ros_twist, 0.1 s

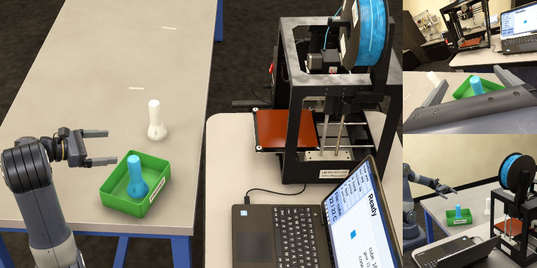R 403 -90 164, 33 -91 -26, -94 -34 0, 110. Camera -753 -400 1260, 74 3 -67, 1 -100 -3

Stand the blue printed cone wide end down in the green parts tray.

twist: {linear: {x: -0.003, y: 0.004, z: 0.013}, angular: {x: 0.00, y: 0.00, z: 0.00}}
gripper: {position: 0.110}
